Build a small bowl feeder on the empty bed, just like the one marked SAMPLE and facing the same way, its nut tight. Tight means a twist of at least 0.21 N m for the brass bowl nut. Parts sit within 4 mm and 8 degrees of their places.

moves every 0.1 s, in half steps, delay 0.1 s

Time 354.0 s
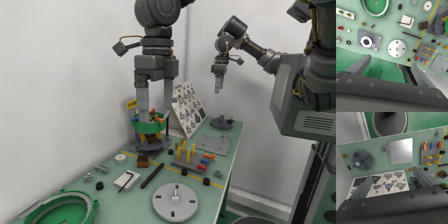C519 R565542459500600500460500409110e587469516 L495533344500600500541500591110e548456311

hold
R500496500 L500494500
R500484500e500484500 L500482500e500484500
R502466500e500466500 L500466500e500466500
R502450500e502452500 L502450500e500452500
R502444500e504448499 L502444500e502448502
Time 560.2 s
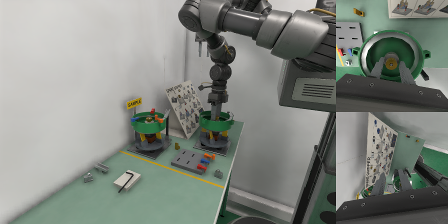C519 R554502514500600500600500499036e617428522 L560573444500600500551500586042e524465413

L500500500500372500500e494508497
L500498500500370500500
L500498500500372500500
L500500500500370500500
L500500500500372500500e496508497
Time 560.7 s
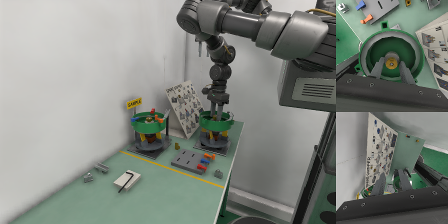C519 R554502514500600500600500499036e617428522 L560573444500600500439500579042e522468412

L500500500500374500500
L498500500500374502500
L500500500500370502500
L500500500500372500500e496508497
L500500500500370500500
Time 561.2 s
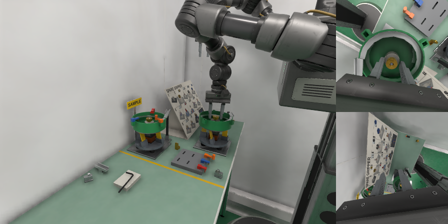C519 R554502514500600500600500499036e617428522 L560573444500600500402500483042e521470411

L500500498500370500500
L500500498500372500500
L500500500500372500500e498508500
L500500500500372500500
L500500500500372500500
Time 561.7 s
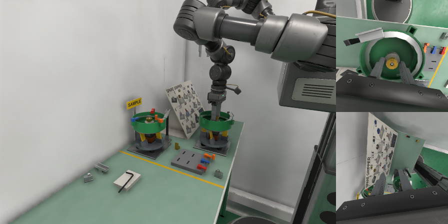C519 R554502514500600500600500499036e617428522 L560573444500600500461500408042e520472410

L500500500500374500500
L500500500500372500500e502506502
L500500500500370500500
L502500498500370500500
L502500500500372500500
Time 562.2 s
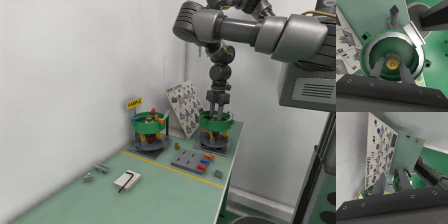C519 R554502514500600500600500499036e617428522 L560573444500600500564500423042e519475410

L500500500498374500500
L500500500500372500500e498506500
L500500498500378500500
L502500498500420500500
hold
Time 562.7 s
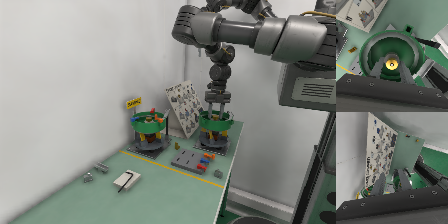C519 R554502514500600500600500499036e617428522 L560573444500600500598500521042e518477409

L500500500
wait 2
L500500500500500500460
L500500500500500500460
L500500500500500500460
L502500500500500500461
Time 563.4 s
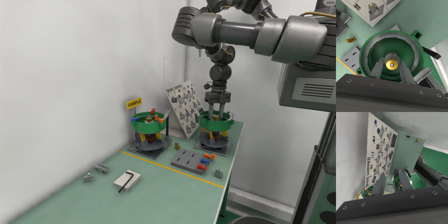C519 R554502514500600500600500499036e617428522 L560573444500600500597500523029e518478409

hold
hold
L500500500500526500500
L500500500500572500500
L500500500500610500500e502488500
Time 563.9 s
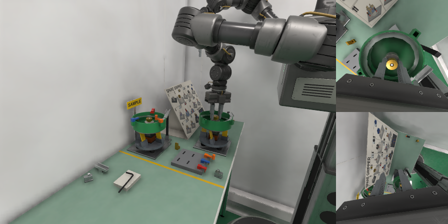C519 R554502514500600500600500499036e617428522 L560573444500600500600500504029e518477410

L500500500500626500500
L500500500500628500500
L500500500500628500500e504490503
L500500500500628500500
L500500500500630500500
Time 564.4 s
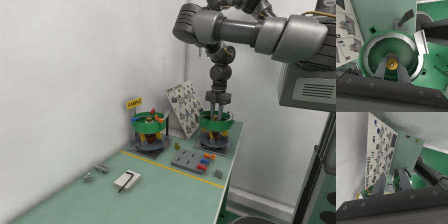C519 R554502514500600500600500499036e617428522 L560574444500600500550500413029e519475410

L498500500500628500500e506488503
L498500502500630500500
L498500502500628500500
L498500502500628500500
L498500502502628500500e508484503
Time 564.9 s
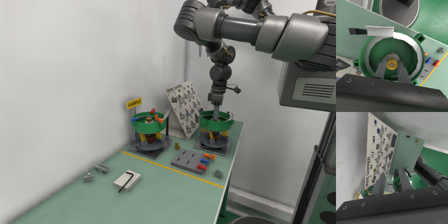C519 R554502513500600500600500499036e617428522 L560574444500600500446500416029e520473410

L500500502502628500500
L500500502502628500500
L500500502502628500500
L500500502502628500500
L500500502502628500500e509488505
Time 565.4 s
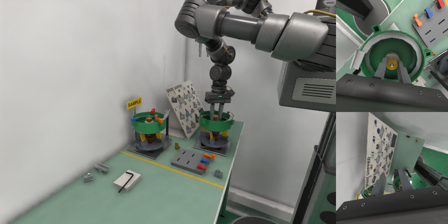C519 R554502513500600500600500499036e617428522 L560574444500600500402500520029e521470411

L500500502500628500500
L500500502500630500500
L500500502500628500500
L502500502502628500500e509486505
L502500502502628500500
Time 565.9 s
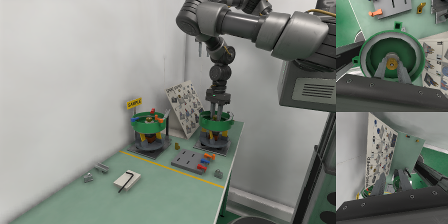C519 R554502513500600500600500499036e617428522 L560574444500600500473500596029e523467412

L502500502500630500500
L502500502500628500500
L502500500500628500500
L502500500500602500500e506490503
L502500500500556500500
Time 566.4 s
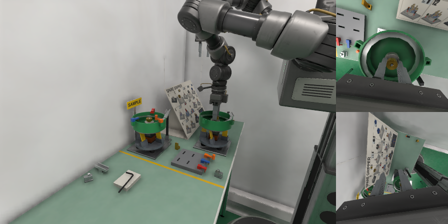C519 R554502514500600500600500499036e617428522 L560574444500600500561500579029e524465413

hold
hold
L500500500
L500500500500500500514
L500500500500500500513
hold
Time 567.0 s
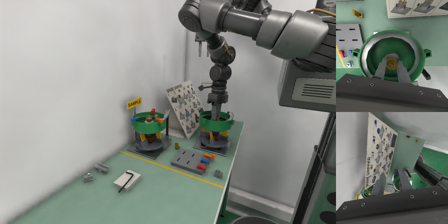C519 R554502514500600500600500499036e617428522 L560574444500600500568500574042e525465413

hold
L500500500500492500500
L500500500500452500500
L500498500500406500500
L500498500500378500500e494506497
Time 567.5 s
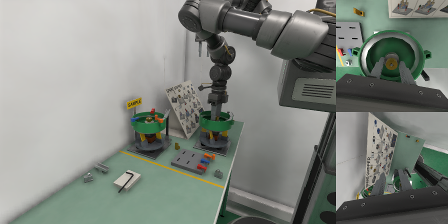C519 R554502514500600500600500499036e617428522 L560574444500600500542500591042e524466413

L500500498500372500500
L500502498500372500500
L500502500500370500500
L500500500500372500500e495506495
L500500500500370502500
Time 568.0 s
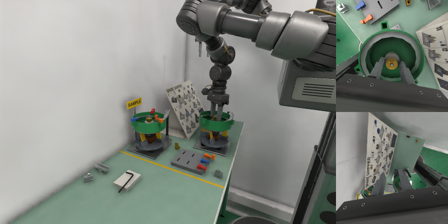C519 R554502514500600500600500499036e617428522 L560574444501600500439501580042e522468412

L502498500500370502500
L502498500500372500500
L500500500500374500500e496506497
L500500500500372500500
L500500500500372502500
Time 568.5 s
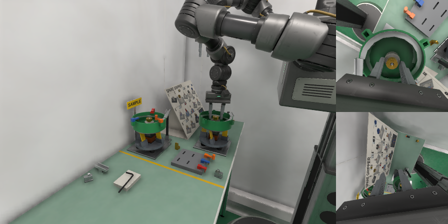C519 R554502514500600500600500499036e617428522 L560574444500600500401500483042e521470411

L500500500500370500500
L500500500500372500500e496508497
L500500500500370500500
L500500500500372502500
L500500500500370500500
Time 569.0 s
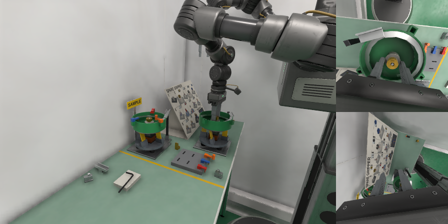C519 R554502514500600500600500499036e617428522 L560574444500600500460500408042e520473411

L500500500500372500500e496508497
L500500498500372500500
L500500498500374500500
L500500498500370500500
L500500500500372500500e498508500
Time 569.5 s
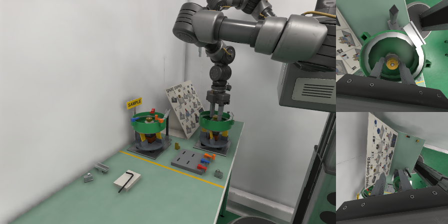C519 R554502514500600500600500499036e617428522 L560574444500600500571500430042e519476410

L500500500500370500500
L500500500500372500500
L500500500500380500500e496508497
L500500500500422500500
L500500500500464500500
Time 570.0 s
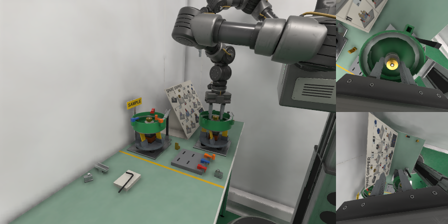C519 R554502514500600500600500499036e617428522 L560574444500600500599500517042e518478409

hold
hold
L500500498500502500460
L500500498500502500460
L500500500500500500464
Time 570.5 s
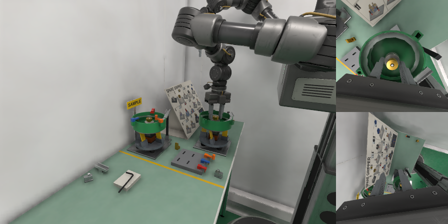C519 R554502514500600500600500499036e617428522 L560574444500600500597500524030e518478409

hold
L500500500500508500500
L500500500500550500500
L500500500500594500500
L500500500500622500500e504488503
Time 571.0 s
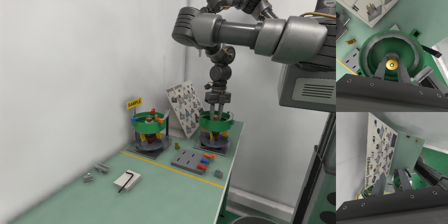C519 R554502514500600500600500499036e617428522 L560574444500600500600500503029e518478409

L500500500500628500500
L500500500500628500500
L500500500500628500500e506488503
L500500500500628500500
L500500502500628500500
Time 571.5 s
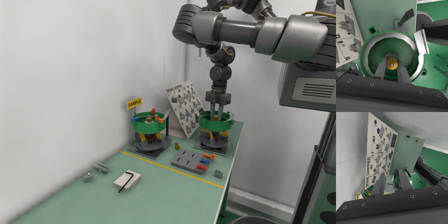C519 R554502514500600500600500499036e617428522 L560574444500600500550500413029e519475410

L498500502500628500500
L498500502500630500500e507486505
L498500502500628502500
L498500502502630502500
L498500502502628500500
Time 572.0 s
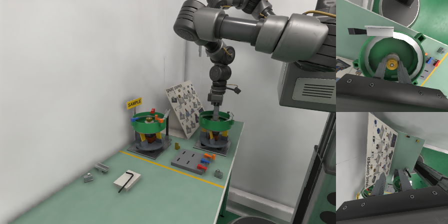C519 R554502513500600500600500499036e617428522 L560574444500600500445500416029e520472411

L498500502500628500500e506488503
L498500502500626500500
L500500502500628500500
L500500502502628500500
L499500504502630500500e507486505
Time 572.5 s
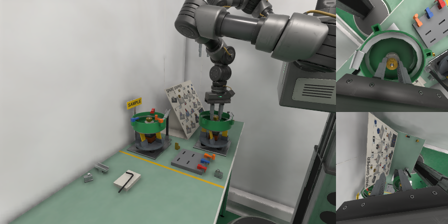C519 R554502514500600500600500499036e617428522 L560574444500600500402500521029e521470411

L499500504500628500500
L500500502500628500500
L500500502500628500500
L500500502500630500500e506490503
L500500502500628500500
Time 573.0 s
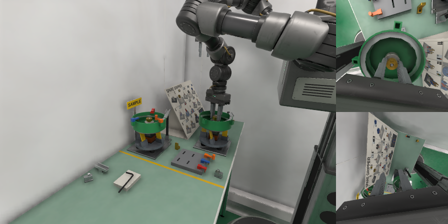C519 R554502514500600500600500499036e617428522 L560574444500600500463500593029e523468412

L500500502500626500500e509486505
L500500502500628500500
L500500502500622500500
L500500502500582500500
L500500502500536500500
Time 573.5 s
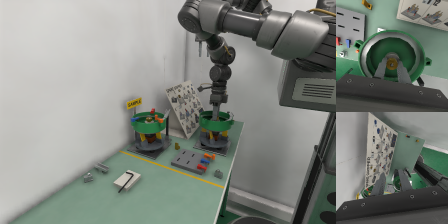C519 R554502514500600500600500499036e617428522 L560574444500600500562500578029e524465413

hold
hold
L500500502500498500515
L500500502500498500512
hold
hold
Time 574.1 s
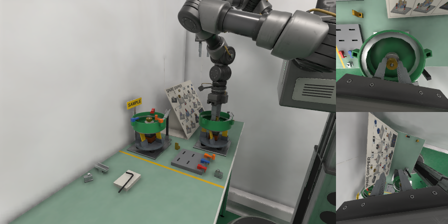C519 R554502514500600500600500499036e617428522 L560574444500600500568500574040e524465413

L500500498500492500500
L500500498500452500500e500498500
L500498498500408500500
L500498500500382500500
L502500500500374500500
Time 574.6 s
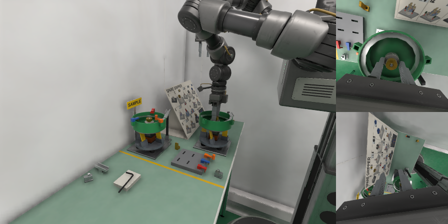C519 R554502514500600500600500499036e617428522 L560574444500600500523500597041e524466413

L500500500500376500500e496508497
L500500500500374500500
L500500498500374500500
L502500498500376500500
L500500500500374500500e498508500
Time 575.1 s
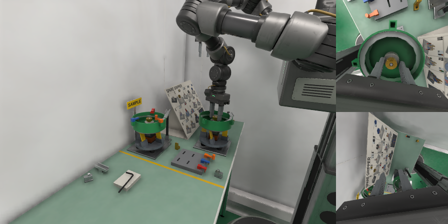C519 R554502514500600500600500499036e617428522 L560574444500600500426500567041e522469411

L500500500500376502500
L500500500500376502500
L502500498500374500500
L500500500500374500500e493510495
L498500500500374500500
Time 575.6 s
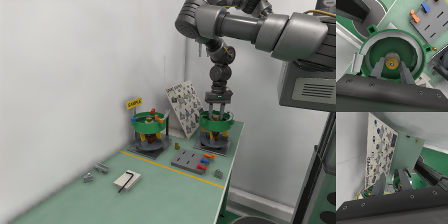C519 R554502514500600500600500499036e617428522 L560574444500600500406500467041e521471411

L500500500500374500500
L502500500500374500500e498508500
L502500498500376500500
L500500498500376500500
L500500498500374500500
